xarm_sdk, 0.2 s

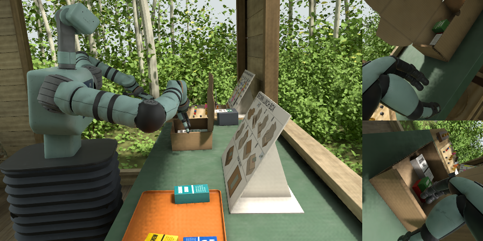R 484 14 115, 26 -2 -96, 9 100 1, 68, tips 13 -1 105, 17 80 105, 4 80 105. L 331 438 113, 16 -8 -98, -89 42 -17, 32, tips 13 -17 105, 17 -62 106, 4 -62 105. Base. Camera 363 -1159 434, 8 97 -24, 99 -10 -6
right.set_servo_cartesian([484.5, 14.4, 114.9, 179.6, 15.4, 174.7])
right.set_gripper_position(721)
right.move_thumb(13.1, -0.8, 104.5)
right.move_index(17.4, 80.0, 105.2)
right.move_middle(3.6, 80.4, 104.7)
left.set_servo_cartesian([331.3, 438.4, 112.6, -170.0, -0.1, -115.1])
left.set_gripper_position(337)
left.move_thumb(12.7, -17.1, 104.6)
left.move_index(17.4, -61.6, 105.6)
left.move_middle(3.7, -61.7, 105.1)
base.move(0.0, 0.0, 0.0)

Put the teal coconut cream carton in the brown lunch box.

right.set_servo_cartesian([481.7, -35.0, 113.8, 180.0, 15.0, 175.2])
right.set_gripper_position(724)
right.move_thumb(13.1, -0.9, 104.5)
right.move_middle(3.6, 80.2, 104.7)
left.set_servo_cartesian([331.3, 438.5, 112.5, -170.1, -0.1, -115.1])
left.move_thumb(12.4, -18.1, 104.4)
left.move_index(17.5, -61.6, 105.6)
left.move_middle(3.7, -61.9, 105.8)
